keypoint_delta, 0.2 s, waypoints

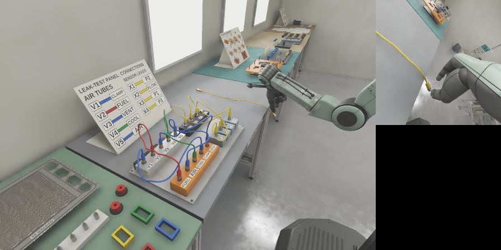R 462 536 988, 23 97 -6, 58 -9 81, 17, tips 19 31 148, 20 81 150, 8 53 89, -13 49 80. Base. Camera 1410, -1 55 84, 100 2 0

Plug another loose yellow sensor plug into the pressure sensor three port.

R486517497512499503521492507t500500500i500500500m500500500r500500500 B500500500
